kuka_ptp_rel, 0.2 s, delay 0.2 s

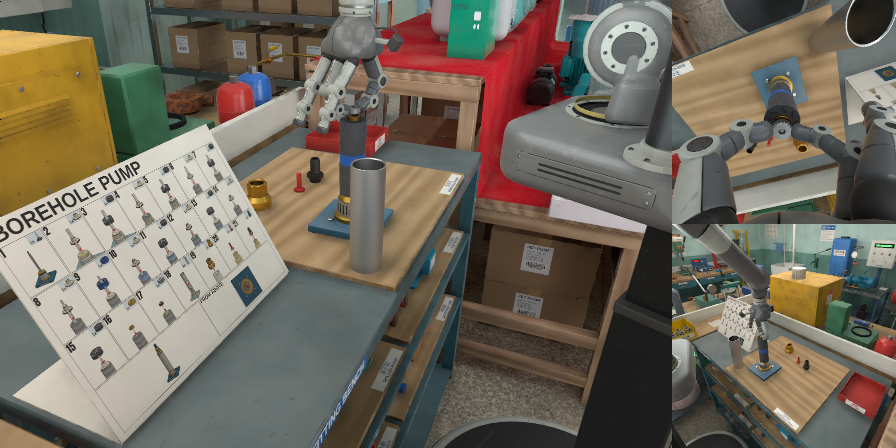R joints -14 15 5 120 -13 52 -88, 482 147 253, 0 3 -100, -4 100 3, 20, tips 0 -25 158, 30 107 170, 0 18 159, -30 107 171. Torso joints 880. Base. Camera -238 860 546, 65 -60 -47, -68 -73 0

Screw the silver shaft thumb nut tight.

PTP_REL {A1 -3.25, A2 -0.04, A3 -3.24, A4 0.22, A5 0.62, A6 -0.51, A7 21.39}
GRIP(5.5)
SET_index({index_x 0.0, index_y 0.5, index_z -1.1})
SET_ring({ring_x 0.0, ring_y -4.4, ring_z 2.0})
